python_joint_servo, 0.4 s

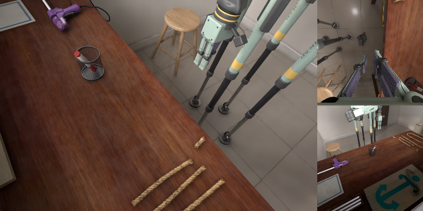R joints -8 104 -69 137 -72 94 15, 293 318 893, 8 8 -99, 72 69 11, 16. Torso joints 584. Camera 409 791 1312, 0 -54 -84, -98 -16 10
arm.servo_j([-0.147, 1.819, -1.211, 2.390, -1.252, 1.648, 0.253])
arm.gripper.move(0.016)
torso.move(0.584)

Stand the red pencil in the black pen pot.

arm.servo_j([-0.229, 1.578, -1.287, 2.446, -1.405, 1.770, 0.509])
torso.move(0.586)
